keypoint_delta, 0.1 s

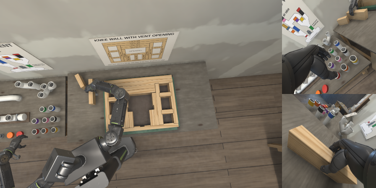R -476 1399 311, 0 100 0, -100 0 -9, 48, tips 12 9 104, 17 70 106, 3 70 105, -10 70 102, -23 72 92. L -892 1211 -122, 1 100 0, 1 0 -100, 48, tips 13 -9 104, 18 -70 105, 3 -69 105, -10 -70 102, -23 -72 92. Base. Camera 1460, 0 98 20, 100 0 0

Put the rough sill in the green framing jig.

R500502500496500500505500501t500499500m500501500 L500500500500500495500500504t500500500i500500500m500499500r500499500 B500500500
